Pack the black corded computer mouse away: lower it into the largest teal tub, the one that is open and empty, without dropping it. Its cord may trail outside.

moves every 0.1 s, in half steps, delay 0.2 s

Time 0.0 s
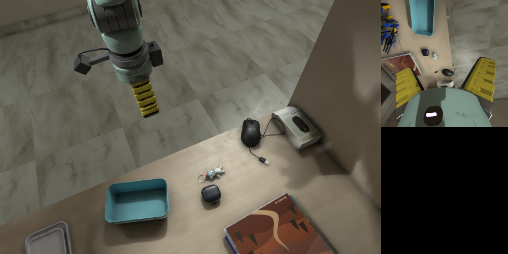C556 R469596337500600501458499591087e459548376

hold
R513500507498496501500
R536496514498488501500
R566494527497476502500
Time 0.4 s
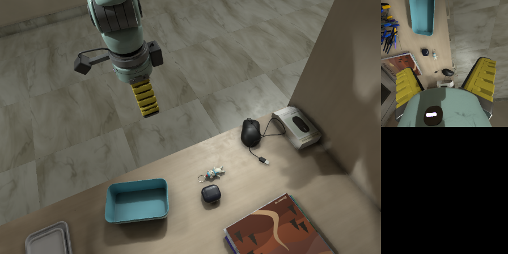C556 R469596338500600500458500591087e459548376

R593490535493466504500
R610490544492462507500
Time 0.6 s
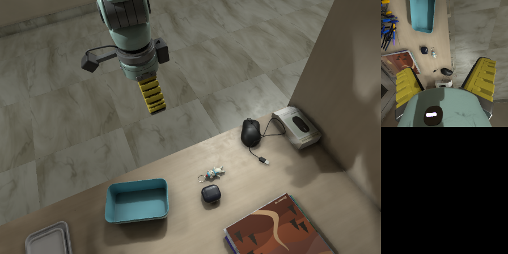C556 R475596340499600499451500587087e462548378

R612488544492460507500
R611490545494460506500
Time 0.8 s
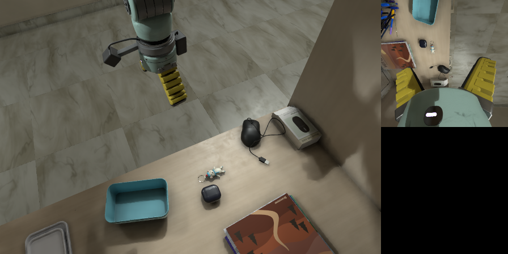C556 R486595344497600496440502580087e468548381

R612488544493460504500
R613488546493460504500e577488526
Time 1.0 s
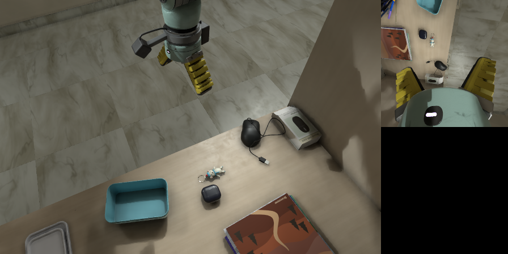C556 R497594349496600493429502571087e474548383

R613488546493460504500
R612490547494460506500
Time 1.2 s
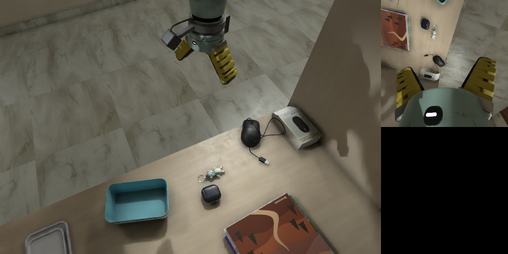C556 R509592353495599490420502560087e482546385

R611486543491460505500
R607488543491462505500
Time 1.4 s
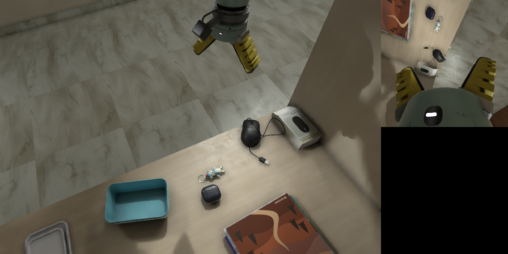C556 R520592358495599487412502548087e490545388

R598488539493466504500
R579490534495472503500
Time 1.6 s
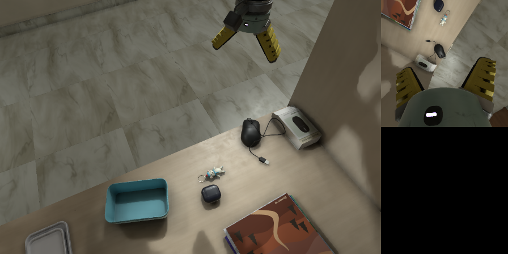C556 R531590362495598483407501536087e498542390

R559492524496478500500
R536494514497486499500
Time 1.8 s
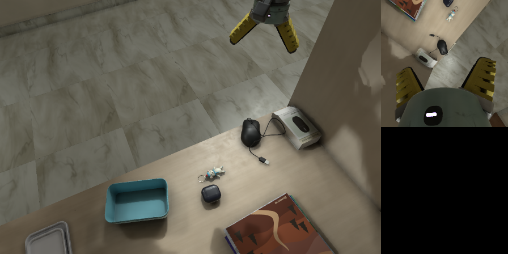C556 R539590366495598481403500526087e505539392

R515500506
hold
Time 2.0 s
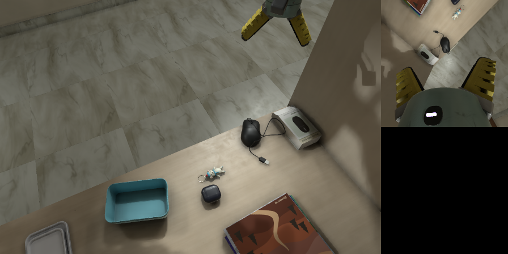C556 R544589368496598480402500520087e508538393

hold
hold
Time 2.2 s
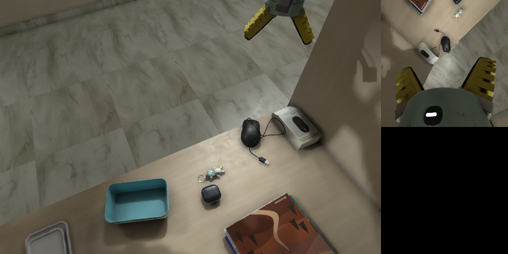C556 R544589368496598480402500520087e509537393

hold
R499504498
R500512500e502514503
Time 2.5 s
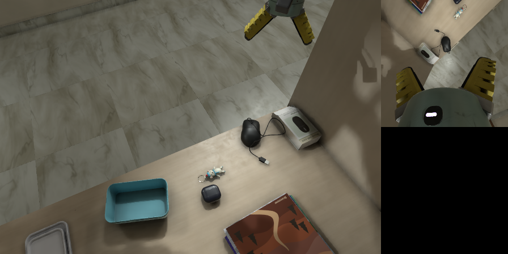C556 R544589368496598480402500520087e508537393

R500522500e502524503
R500532500e501534502
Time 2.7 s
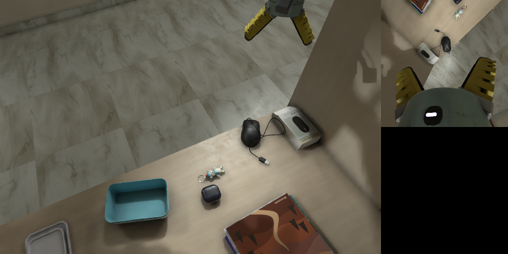C556 R544590368496598480402500520087e508538393

R500538500e500538500
R500548500e500544500
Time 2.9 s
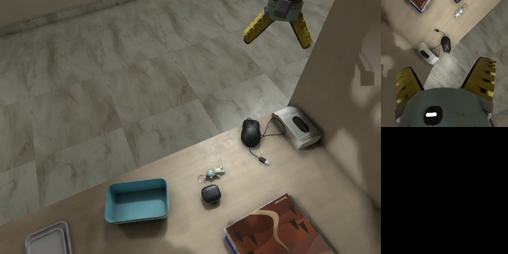C556 R544593368496598480402500520087e509541394

R500554500e500548500
R500554500e500550500
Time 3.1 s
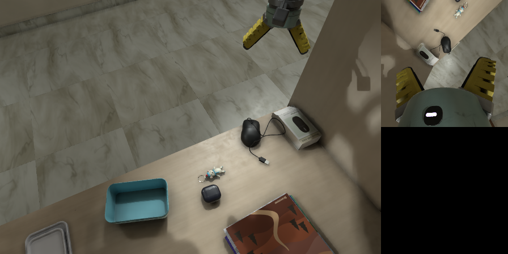C556 R544598368496598480402500520087e509546394

R498552501e500550500
R498548501e500546500
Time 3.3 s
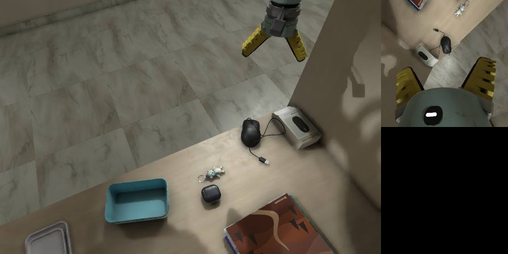C556 R544603368496598480402500520087e509551394

R500542500e500542500
R500538500e500542500
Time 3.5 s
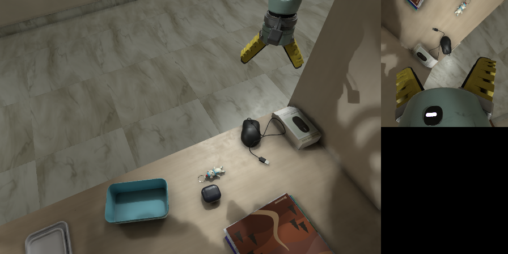C556 R544609368496598480402500520087e508556394

R500542500e500544500
R500546500e500546500
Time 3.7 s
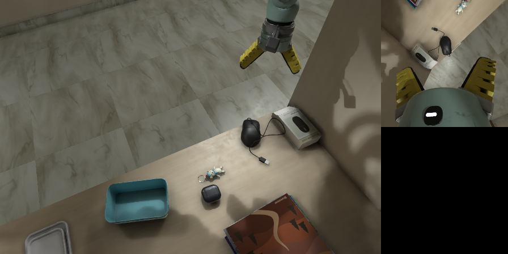C556 R544612368496598480402500520087e508560394

R500544500e500546500
R500546500e500546500
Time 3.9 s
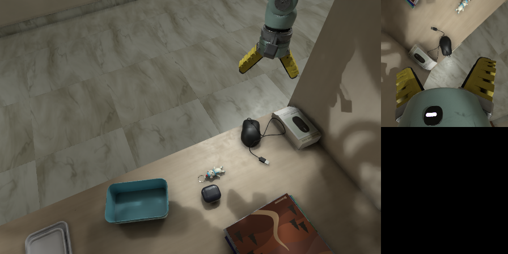C556 R544617368496598480402500520087e508564394

R500544500e500544500
R500544500e500542500
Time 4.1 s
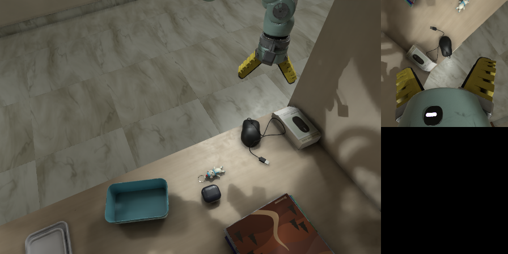C556 R544622368496598480402500520087e508569394

R500540500e500542500
R500544500e500544500
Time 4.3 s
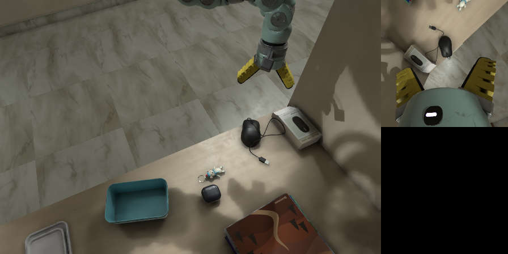C556 R544626368496598480402500520087e508573394

R500544500e500544500
R500542500e500544500
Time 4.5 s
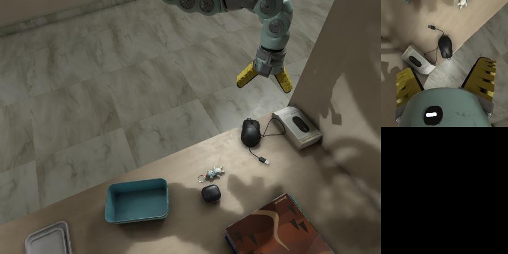C556 R544630368496598480402500520087e508578394

R500544500e500544500
R500546500e500544500
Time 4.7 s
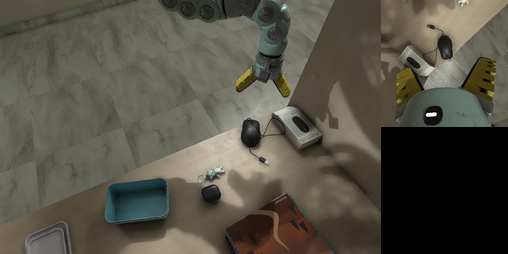C556 R544635368496598480402500520087e508582394

R500542500e500542500
R500540500e500542500
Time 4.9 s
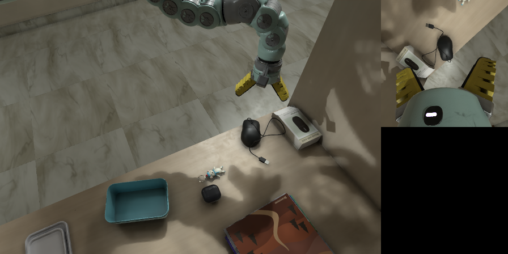C556 R544639368496598480402500520087e508587394

R500544500e500544500
R500544500e500544500
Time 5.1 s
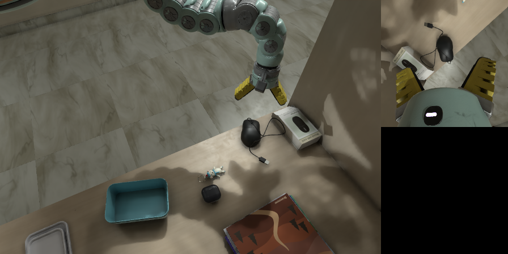C556 R544643368496598480402500520087e508591394

R500542500e500544500
R500544500e500544500
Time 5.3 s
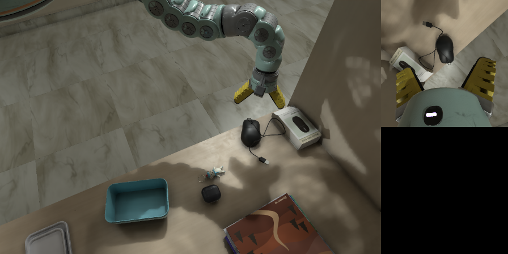C556 R544648368496598480402500520087e508595394

R500544500e500544500
R500544500e500544500
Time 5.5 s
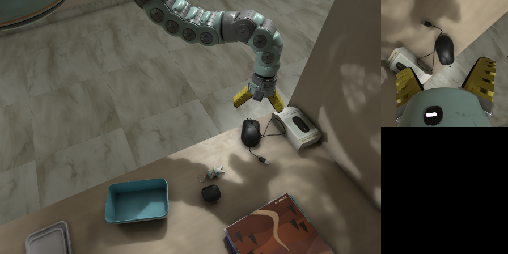C556 R544652368496598480402500520087e508600394

R500538500e500544500
R500532500e500540500
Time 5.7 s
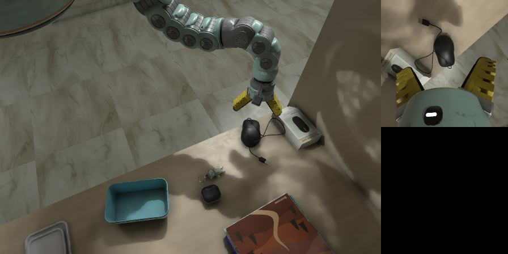C556 R544657368496598480402500520087e508604394

R500522500e500528500
R502512499e502514499
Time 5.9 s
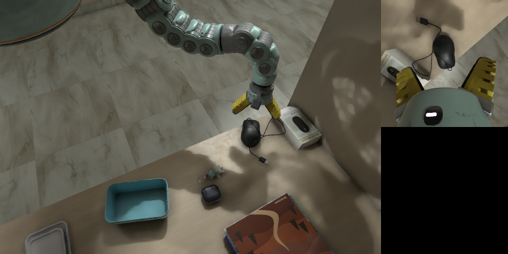C556 R544660368496598480402500520087e508608394

hold
hold
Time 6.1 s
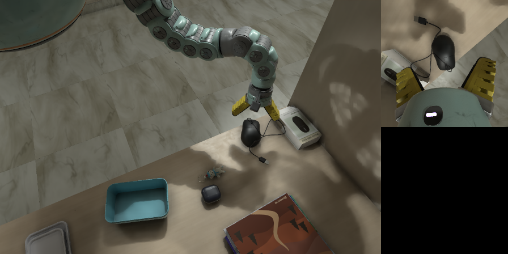C556 R544661368496598480402500520087e508610394

hold
hold
hold
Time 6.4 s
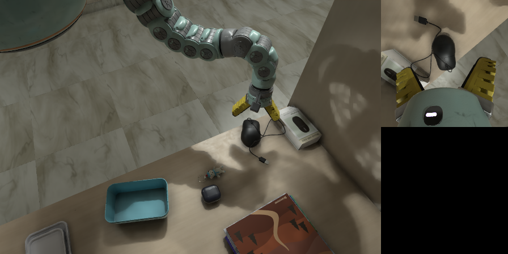C556 R544662368496598480402500520087e509610394

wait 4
R499512498500498500481
R500524496
R499540489498494501500
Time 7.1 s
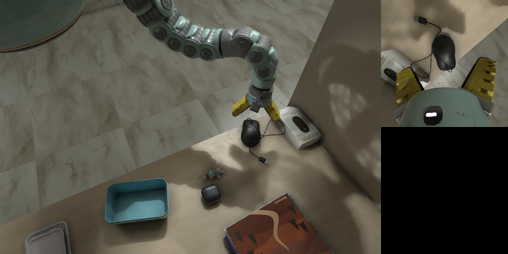C556 R544662367496598480402500520087e508610393

R499550487498494501500
R499554487500492500500
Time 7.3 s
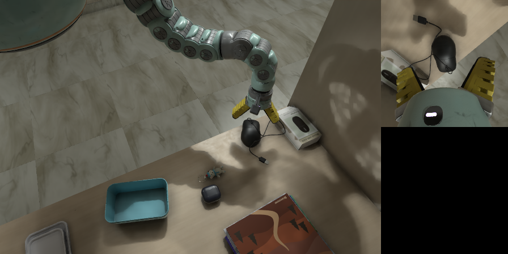C556 R544666367496598480402500518081e509611393

R499552489
R500544491500496500500
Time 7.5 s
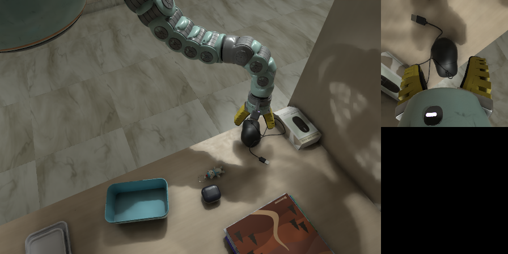C556 R544671365496598479401500516069e509612391

R501536493
R500526496
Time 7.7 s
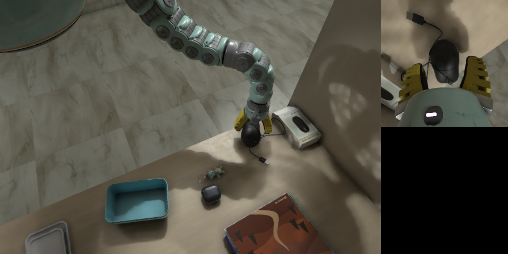C556 R544676364496598480401499514069e511612390

R496520498
R497512499
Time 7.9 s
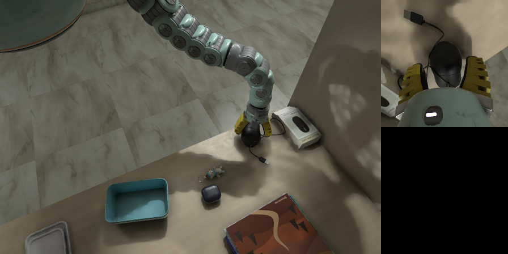C556 R544679364496598479401499514069e512612390

hold
hold
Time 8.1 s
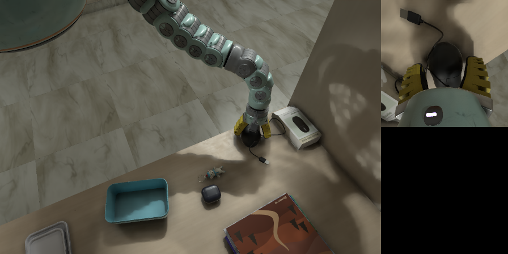C556 R544681363497598479401500514069e512612389

R499500498
hold
hold
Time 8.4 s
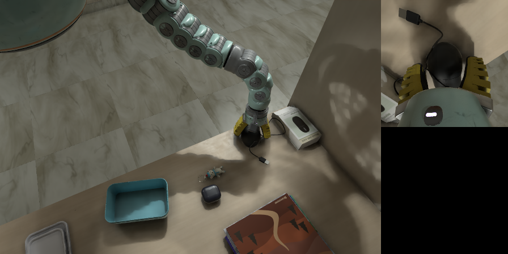C556 R544681364497598479401500514069e512612389

R500500500500500500460
R500500500500500500460
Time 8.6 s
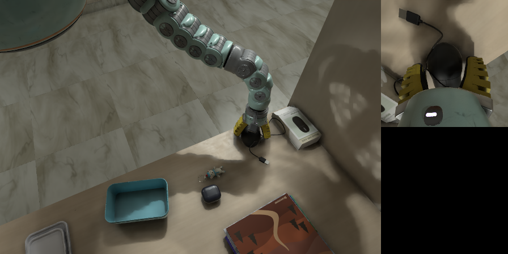C556 R544681363497598479401500514069e512612389

R500500500500500500460
hold
R500500500500500500460
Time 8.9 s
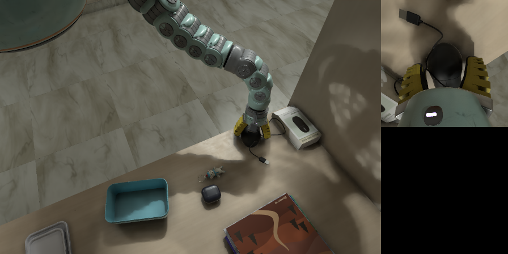C556 R544681363497598479401500514067e512612389

R500500500500500500460
R500502500500500500490
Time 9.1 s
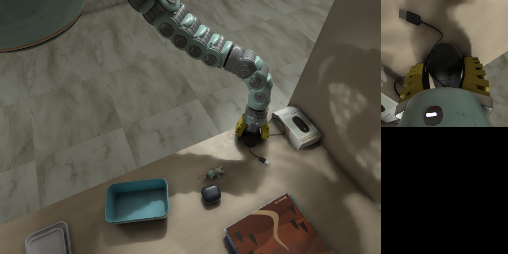C556 R544680363497598479401500514058e512612389

R498502501500500500490
R498502501500500500490
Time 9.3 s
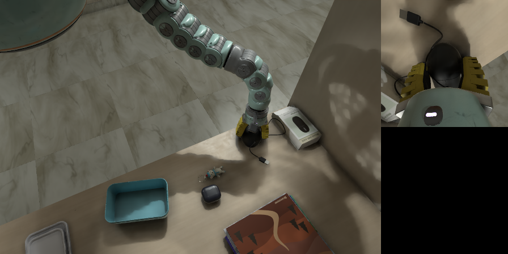C556 R544680363497598479401500514057e512612389

R498504501500500500490
R498502501500500500490
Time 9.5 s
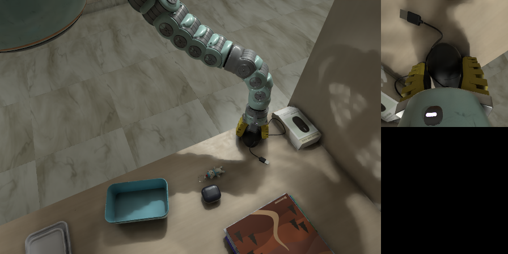C556 R544680363497598479401500514057e511612389

hold
R498504501500500500490
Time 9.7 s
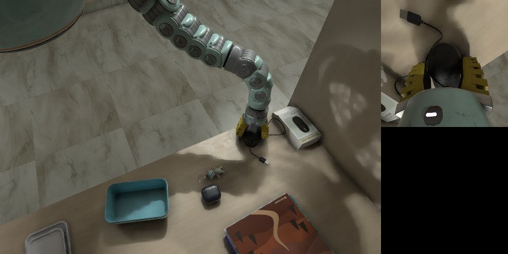C556 R544680363497598479401500514057e511612389

R498504501500500500490
R498504501500500500490
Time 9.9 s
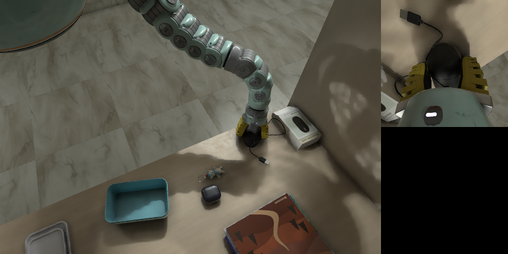C556 R544680363497598479401500514057e511612389

hold
hold
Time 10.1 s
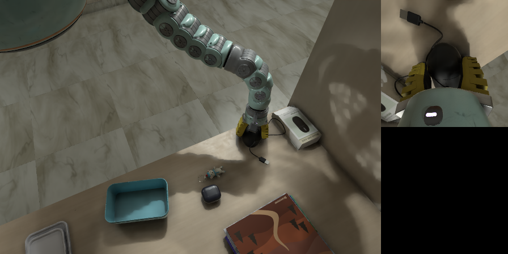C556 R544680363497598479401500514057e511612389

hold
hold
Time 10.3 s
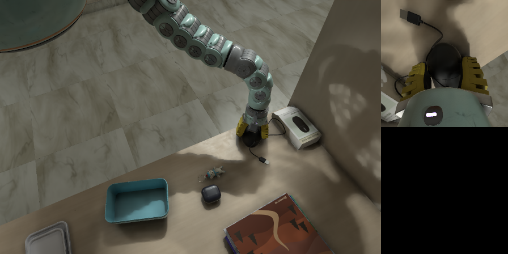C556 R544680363497598479401500514056e511612389

hold
R498498501
R498486501e500484500
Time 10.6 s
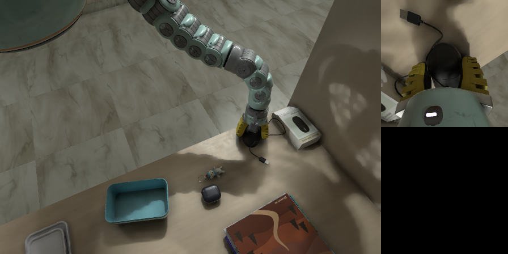C556 R544680363497598479401500514056e511612389

R500466500e500464500
R505450497e502450499
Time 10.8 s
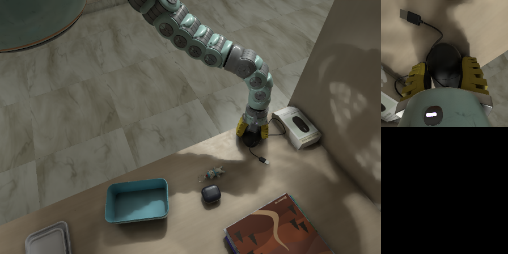C556 R544680364497598479401500514056e511612390

R503446498e498454501
R498454501e498460501
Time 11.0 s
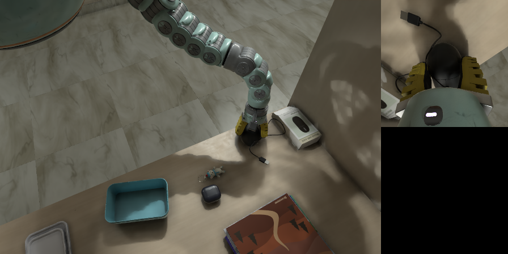C556 R544676363497598479401500514056e511607389

R501466502e502460499
Re506472499
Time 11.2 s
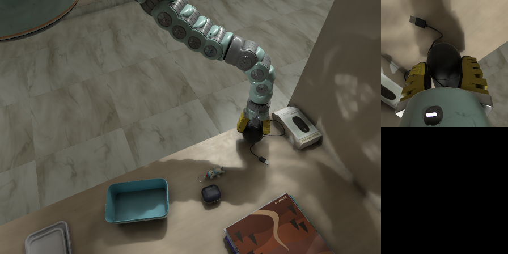C556 R544670363497598479401500514056e511602389

R504494500
hold
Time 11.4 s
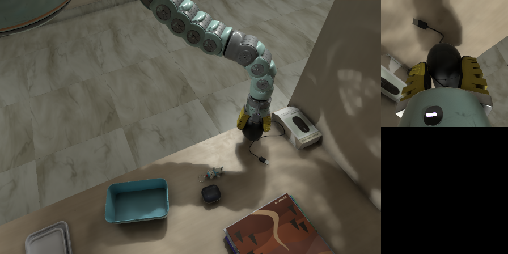C556 R544668363496598479401499514056e512599389

hold
R502498499
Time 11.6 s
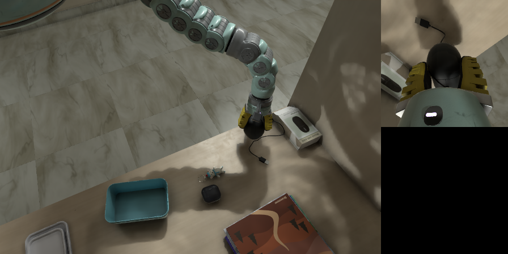C556 R544668364497598479401500514056e511599389

hold
R500486500500502500500
